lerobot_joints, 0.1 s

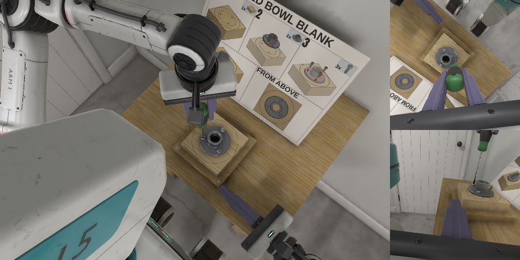R joints 38 74 -75 128 -20 28 -111, 307 -53 851, 9 98 -17, 100 -9 0, 0. L joints 126 27 -96 101 124 -94 -58, 380 81 1022, 0 0 -100, -74 67 0, 31. Torso joints 256. Base. Camera 196 -101 1641, 23 25 -94, 65 -76 -5
{"right_j1.pos": 38.1, "right_j2.pos": 73.9, "right_j3.pos": -74.8, "right_j4.pos": 127.8, "right_j5.pos": -19.5, "right_j6.pos": 27.8, "right_j7.pos": -110.6, "right_grip.pos": 0, "left_j1.pos": 126.2, "left_j2.pos": 26.9, "left_j3.pos": -96.1, "left_j4.pos": 101.4, "left_j5.pos": 123.7, "left_j6.pos": -94.0, "left_j7.pos": -58.0, "left_grip.pos": 24, "t1.pos": 256.4, "forward.pos": 0.0, "left.pos": 0.0, "turn_left.pos": 0.0}

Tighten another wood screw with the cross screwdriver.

{"right_j1.pos": 38.1, "right_j2.pos": 73.9, "right_j3.pos": -74.8, "right_j4.pos": 127.7, "right_j5.pos": -19.6, "right_j6.pos": 27.8, "right_j7.pos": -110.6, "right_grip.pos": 0, "left_j1.pos": 129.5, "left_j2.pos": 26.5, "left_j3.pos": -99.9, "left_j4.pos": 101.4, "left_j5.pos": 126.0, "left_j6.pos": -91.7, "left_j7.pos": -34.6, "left_grip.pos": 0, "t1.pos": 256.6, "forward.pos": 0.0, "left.pos": 0.0, "turn_left.pos": 0.0}
